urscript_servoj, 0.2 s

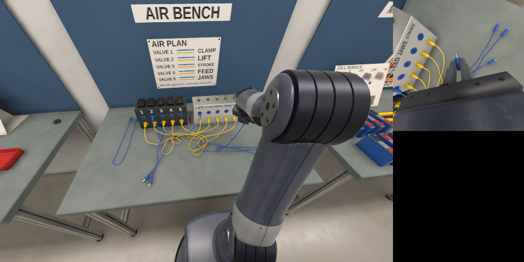R joints 13 21 94 -24 41 47, 525 -166 170, 35 -35 -87, -71 -71 0, 13. Torso joints 480. Base. Camera 21 144 657, 69 -8 -72, -11 -99 0
servoj([0.2237, 0.3733, 1.6401, -0.4133, 0.7200, 0.8193])
rq_move(226)
set_torso([0.480])
set_base([0.000, 0.000, 0.0000])

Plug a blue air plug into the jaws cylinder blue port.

servoj([0.2245, 0.4513, 1.5449, -0.1998, 0.6433, 0.3773])
rq_move(255)
set_base([0.000, 0.000, -0.0003])
